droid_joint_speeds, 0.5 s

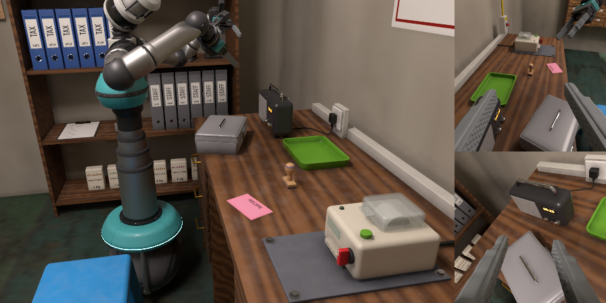R joints 106 92 -78 115 -55 65 5, 380 -245 360, 51 64 -57, 49 -77 -42, 52. L joints 61 39 -13 89 -66 89 -28, 447 116 404, 13 -95 -29, -98 -17 13, 80. Torso joints 180. Camera 149 -1579 588, 15 91 -39, 99 -17 -2

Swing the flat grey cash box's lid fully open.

[-0.48, -0.49, -0.32, -0.63, 0.55, -0.01, -0.90, 0.35, -0.03, 0.00, 0.01, 0.01, 0.00, -0.01, -0.02, 0.00, 0.010]
